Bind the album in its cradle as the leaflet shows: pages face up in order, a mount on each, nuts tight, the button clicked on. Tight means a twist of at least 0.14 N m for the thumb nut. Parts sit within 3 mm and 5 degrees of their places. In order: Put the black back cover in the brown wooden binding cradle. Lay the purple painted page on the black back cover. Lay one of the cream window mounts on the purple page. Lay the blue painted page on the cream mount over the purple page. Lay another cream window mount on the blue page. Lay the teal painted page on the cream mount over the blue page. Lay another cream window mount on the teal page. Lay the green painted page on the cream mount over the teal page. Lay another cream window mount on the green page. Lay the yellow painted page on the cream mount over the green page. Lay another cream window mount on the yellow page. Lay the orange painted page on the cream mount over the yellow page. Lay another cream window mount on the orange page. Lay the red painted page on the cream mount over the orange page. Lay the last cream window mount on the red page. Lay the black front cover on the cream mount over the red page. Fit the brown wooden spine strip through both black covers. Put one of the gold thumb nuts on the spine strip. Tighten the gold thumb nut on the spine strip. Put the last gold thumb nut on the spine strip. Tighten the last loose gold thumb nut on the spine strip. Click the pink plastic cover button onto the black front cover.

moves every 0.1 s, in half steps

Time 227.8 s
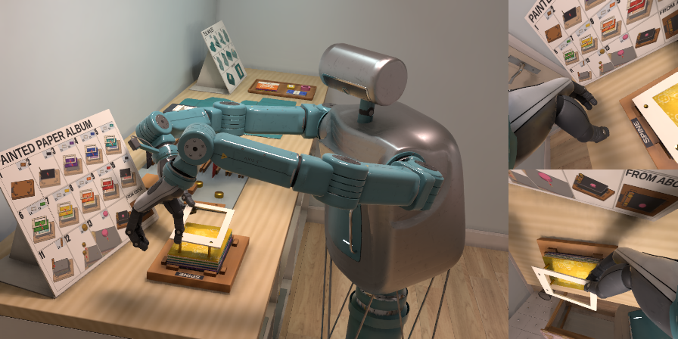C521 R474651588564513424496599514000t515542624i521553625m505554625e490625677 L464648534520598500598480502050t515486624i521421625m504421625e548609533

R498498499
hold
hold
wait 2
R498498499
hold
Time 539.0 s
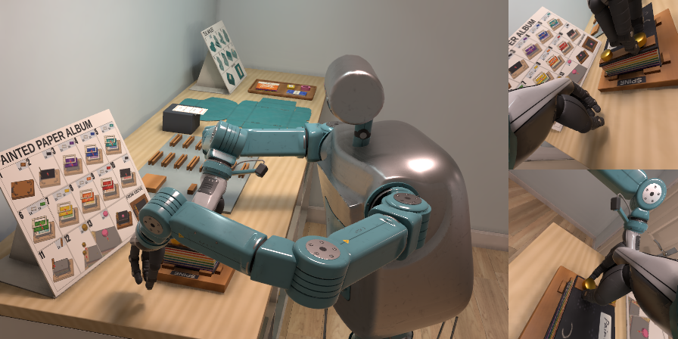C521 R485655551501600500458501409013t514528625i515565625m507545570e488631642 L459666526500600501551501414010t515466625i521441625m504441625e534627477

Rt497498499i504503499
Rt491501500i509500500
Rt487505500i513496500
Rt487507500i512493500
Rt494509500i506492500
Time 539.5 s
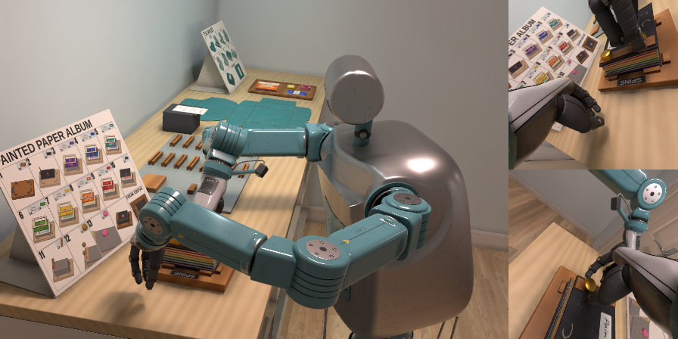C521 R485655551501600500458501409010t502529624i528564625m507545570e488631642 L459666526500600501551501414010t515466625i521441625m504441625e534627477

Rt503511500i499490499
Rt509513499i493487497
Rt512509499
hold
Rt511508498i495491496
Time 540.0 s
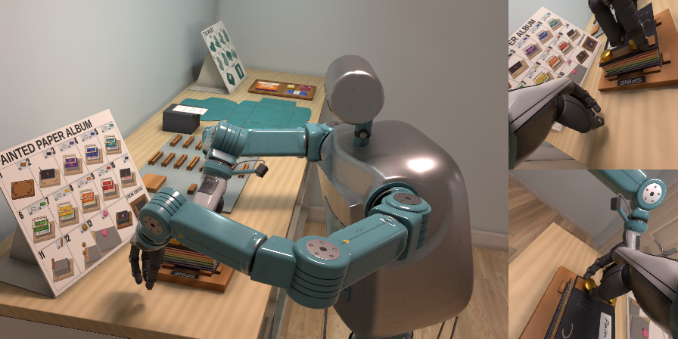C521 R485655551501600500458501409003t503534625i527559625m507545570e488631642 L459666526500600501551501414010t515466625i521441625m504441625e534627477

Rt511509498i494491496
Rt512510497
Rt512511497i494490496
Rt513512496i495489495
Ri495488496
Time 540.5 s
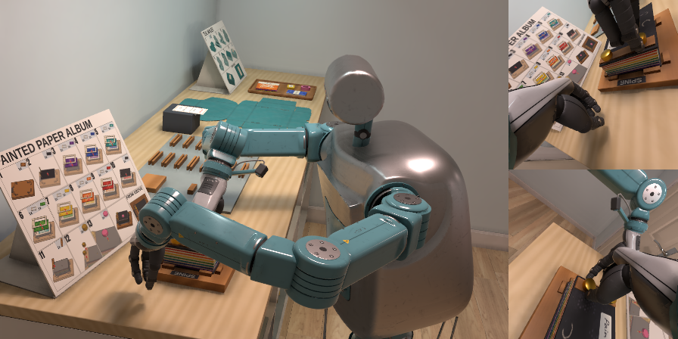C521 R485655551501600500458501409008t507531625i522562625m507545570e488631642 L459666526500600501551501414010t515466625i521441625m504441625e534627477

Rt511514496
Rt505501500i497500500
Rt503498499i499502499
Rt501496499i499504499
Rt499497499i501503499
